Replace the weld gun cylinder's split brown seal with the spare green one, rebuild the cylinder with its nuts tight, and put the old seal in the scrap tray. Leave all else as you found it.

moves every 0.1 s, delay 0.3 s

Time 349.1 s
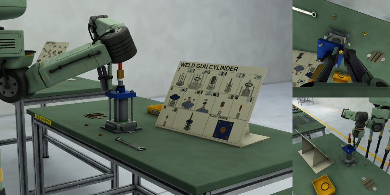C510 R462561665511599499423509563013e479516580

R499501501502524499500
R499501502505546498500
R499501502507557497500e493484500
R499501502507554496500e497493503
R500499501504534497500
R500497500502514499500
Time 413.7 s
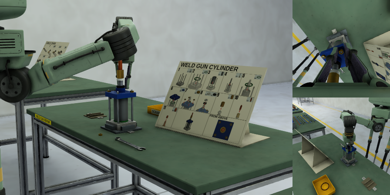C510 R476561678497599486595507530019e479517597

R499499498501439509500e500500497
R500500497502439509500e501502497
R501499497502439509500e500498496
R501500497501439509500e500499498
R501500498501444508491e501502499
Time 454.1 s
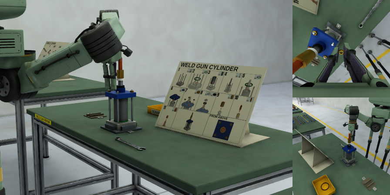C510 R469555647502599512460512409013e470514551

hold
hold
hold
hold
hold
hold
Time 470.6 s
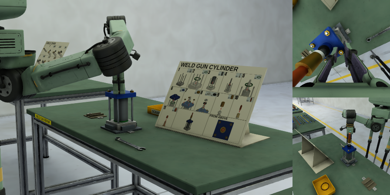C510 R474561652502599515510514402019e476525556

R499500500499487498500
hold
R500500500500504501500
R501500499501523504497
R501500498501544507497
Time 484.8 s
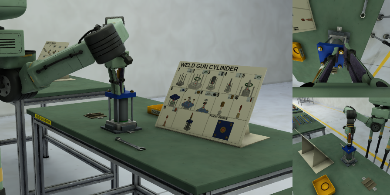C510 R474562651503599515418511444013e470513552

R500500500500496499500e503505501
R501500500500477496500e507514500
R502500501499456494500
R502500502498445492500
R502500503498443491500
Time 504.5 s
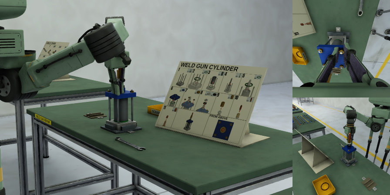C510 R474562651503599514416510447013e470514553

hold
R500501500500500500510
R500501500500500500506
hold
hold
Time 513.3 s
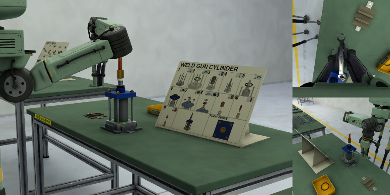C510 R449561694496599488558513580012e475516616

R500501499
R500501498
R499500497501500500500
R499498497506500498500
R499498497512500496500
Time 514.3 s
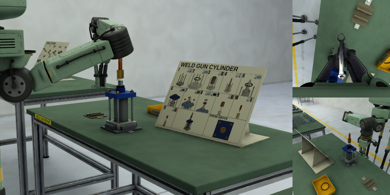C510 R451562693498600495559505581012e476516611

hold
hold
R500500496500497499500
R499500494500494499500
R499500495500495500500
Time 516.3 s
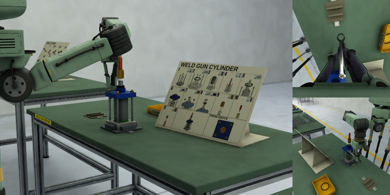C510 R464562702499600500591501541013e475514613

R532500502501531499500
R532500498501532499500
R531500494500531499500
R532499490500532499500
R531499487500532499500
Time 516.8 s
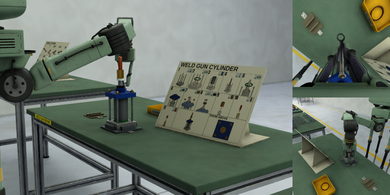C510 R479562705499600500599501488013e474513616

R530500483500532498500
R528500480499533498500
R526500477499532499500
R524500474499532500500e506502483
R522500470499533500500e507503479
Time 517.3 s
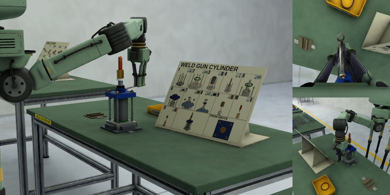C510 R494562700500600501579501438013e474512612

R518500468498533500500e505500477
R514500466498533499500e503496475
R511500467498530500500e505502476
R506500475498520500500e505505484
hold
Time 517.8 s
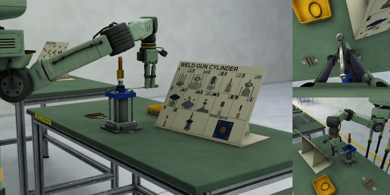C510 R504562688500600503535502406014e477513602

hold
hold
R501500489498506501500
R501500485498510501500
R501500486
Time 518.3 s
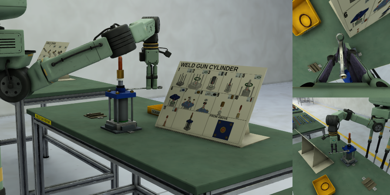C510 R506562683501600503515502401014e478514595

hold
hold
R500500489497507500500
R500500485497510501500
hold
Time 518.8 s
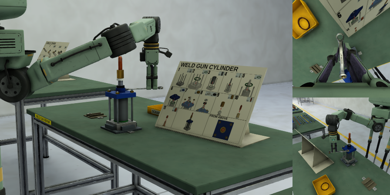C510 R506562680501600503508503400014e478514593

hold
R499500492497503500500
hold
hold
R499500489498506501500
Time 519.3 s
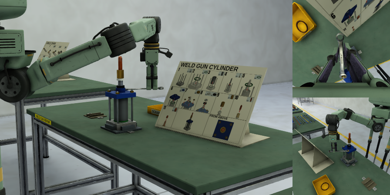C510 R506562678501600503501503400014e478513591

R499500486498509501500
R499500487498508501500
hold
hold
hold
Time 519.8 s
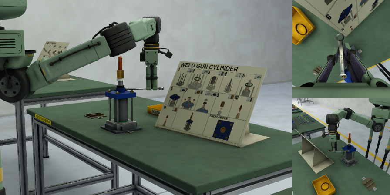C510 R507562677501600503494503400014e478512590

R498500488497506500500
R498500485497509500500
R498500486498508501500
hold
hold
hold
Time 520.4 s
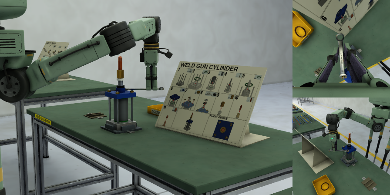C510 R507562675501600503489503401014e478512588

R498500489497506501500
R497500486497509501500e501502495
R497500486497508501500e502504495
hold
hold
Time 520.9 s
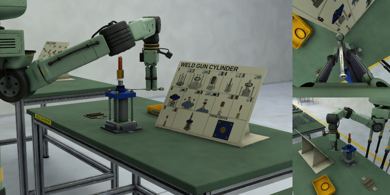C510 R506562674501600503485503401014e477511586

hold
R497500488498506501500
R496500485498509501500
R496500487497507501500
hold
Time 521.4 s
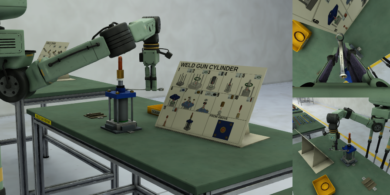C510 R506562672501600503479503402014e478513585

R497500492
hold
R497500491497503502500
R496500488497506502500
R495500485498509501500
R495500486498508501500
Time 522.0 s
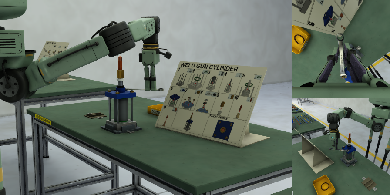C510 R506562670502600503473503404014e477512583

R496500490
hold
hold
R495500489497506502500
R494500485497509502500e501503494
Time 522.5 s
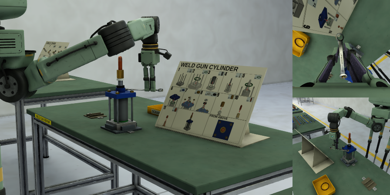C510 R506562668502600503466504406014e477511580

hold
R495500486496504502500
hold
hold
R497500492495497502500
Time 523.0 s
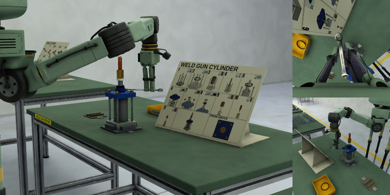C510 R505562668502600505460505408016e477512579

R499500497495491502500
R500500502496488502500
R501500506497489502500
R502500505498493501500
R503500502
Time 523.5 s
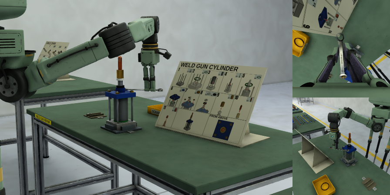C510 R506562668501600502469503405013e478513581

hold
hold
hold
hold
hold
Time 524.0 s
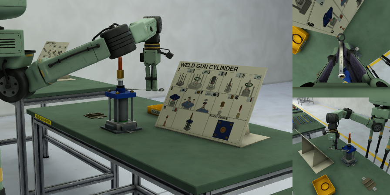C510 R507562670500600500476500403013e478514585

R499499501
hold
hold
hold
R502500501
R505499501
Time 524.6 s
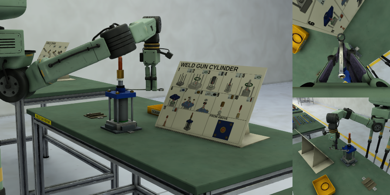C510 R507562670501600500477500403012e478514585

R512496500
R518492497501500500500
R517487488503498500500
R513484479504496501500
R507486472505495501500
R502492469505495501500
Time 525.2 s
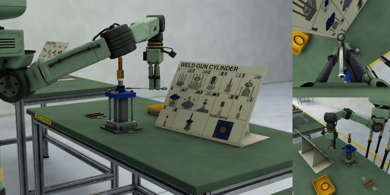C510 R511560670500600501477501403012e478514586

R496501470504496500500
R491508474503497500500
R485515481
R481518487
R486512493500500501500
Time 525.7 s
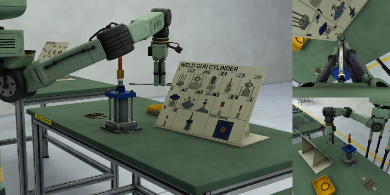C510 R514555656499600509485509402012e477514571

R495504498
hold
hold
hold
hold
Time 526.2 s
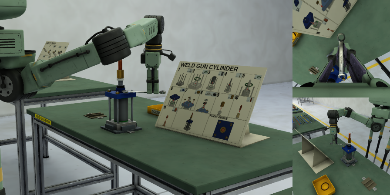C510 R507561650499599511486510402012e475517561

hold
R501500499
hold
hold
hold
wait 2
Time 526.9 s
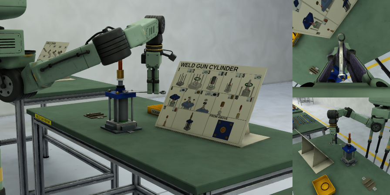C510 R508562650499599511486510402012e475517561

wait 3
R496499497504501501500
R492498494508503501500
R490498493508503501500
R490500496505502501500
R494503499
R498504500501500501500
hold
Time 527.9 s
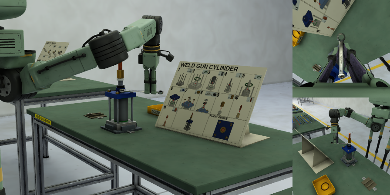C510 R505561648499598519483519403012e473519554

hold
R500500502
R500500503499500500500
R500500503493500499500
R500498503488500498500
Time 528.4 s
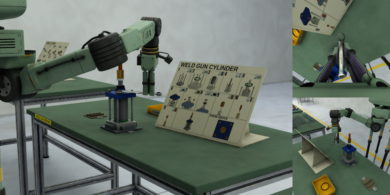C510 R503562648498598521482520404012e473520552

R499498502486501498500
R499499501488501498500
R497499500493501499500
R496499499
R497500499
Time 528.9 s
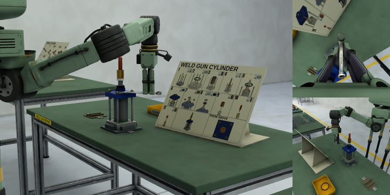C510 R503562649500600504483504402012e474515561

hold
hold
R499500498499502500500
R497500494499505500500
R495500486500514500500
R494499478500522500500e491498478
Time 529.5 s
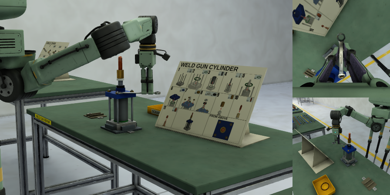C510 R502562649500600501483501402012e474512563

R490499473500527501500e493506475
R487499472499529501500e493507475
R485499474499529502500
R482499475499529502500
R480499478499528502500e489502479
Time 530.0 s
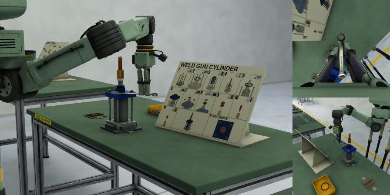C510 R499562641501600501456501410013e471512555

R479499481499526502500e492507481
R486499487499517502500e495504489
R493499494499508502500
R497499497
hold
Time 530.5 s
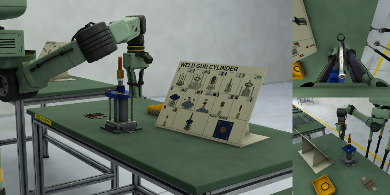C510 R491562630501600501419502441013e465513543

R499499498499501501500
R503499501499496501500
R507499504499492501500
R509499502500493500500
R508499497501495500500
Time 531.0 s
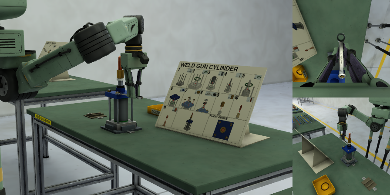C510 R490562629501600500416501445013e465513542

R509496491500490500500
R509494487500479500500
R501495489500461499500
R494497492500448498500
R488499496499443499500e499506495
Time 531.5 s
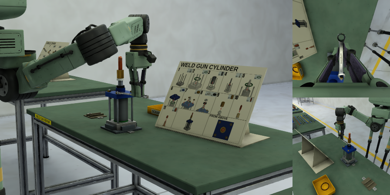C510 R494561627500600500426500433013e466515543

R487499496498442499500e498504495
R486499497498442499500e495497494
R486500497499441500500e497502494
R486500497498442500500e495498494
R486501497498441500500e498504495
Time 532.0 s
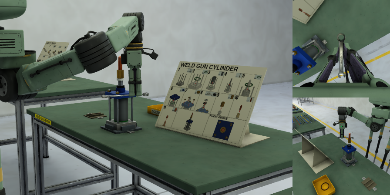C510 R490560624503600500513499401012e466520540

R485500497498442499500e496500495
R486500497498442500500e495499493
R486500497497442500500e495497495
R486500497496441500500e496497496
R486500497496442499500e497500496
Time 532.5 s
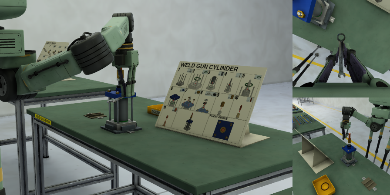C510 R482560622505600500593496464012e463520536

R485500496496441500500e495497494
R486500496496442500500e496500494
R486500497496441500500e496499495
R486500497496442500500e496500495
R486500497495442500500e498501497
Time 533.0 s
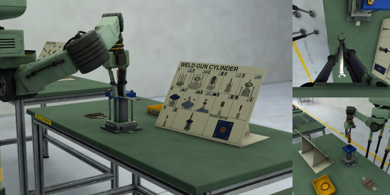C510 R475560621506600499576496565012e461519534

R486500497495442499500e497499497
R486500497495441500500e497499497
R485500497494441500500e498499498
R486501499494443500500e500500499
R488503503495447499500e502500502
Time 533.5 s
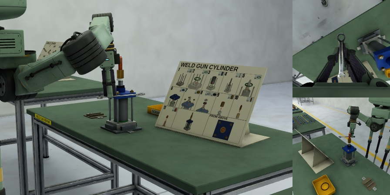C510 R467560619509600499479503598012e459519532

R490504505496455500500e508506506
R494503504497473500500
hold
hold
hold
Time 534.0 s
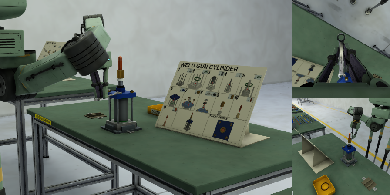C510 R461561620510599499410510542012e460520532

hold
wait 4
R499499508500500494500
R499498515499501489500
R498500513499501491500
R499502505
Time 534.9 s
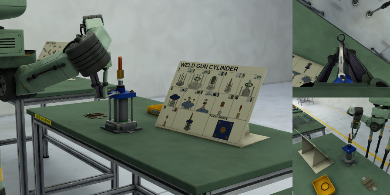C510 R461562620511599498409510539012e461521533

R500503500
hold
R502500500
R503500499500500501500
R503499499501500507500
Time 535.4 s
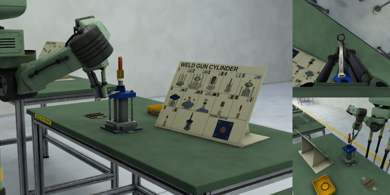C510 R460562624521598497410520540012e463516538

R503498500502501512500
R503498500502501513500
R502499500501501511500
R501500503501501507500
R500501505
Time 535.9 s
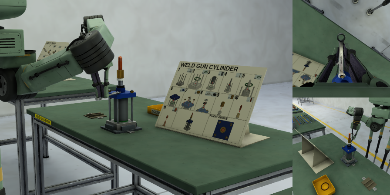C510 R461562624509600499408508539012e463519537

hold
hold
R500499500
hold
hold
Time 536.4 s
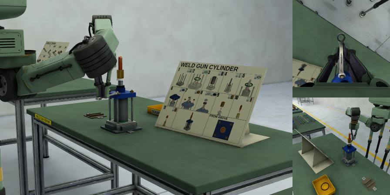C510 R462562625500600500408500540012e465523538

R498500501500502500500
R495500503500505500500
R487500508500514500500
R480500512500523500500e495475509
R476500517500528501500e494469513
R476500520501530501500e501478518
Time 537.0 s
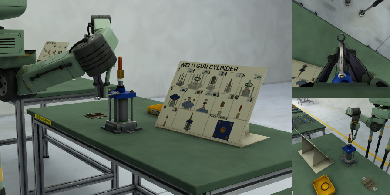C510 R460562626501600500411500545013e465521538

R478500523501531502500e511492524
R480500525502530502500e517502528
R482500528502531501500e519505532
R485500530502530501500e514499532
R489500531503530501500e512500531
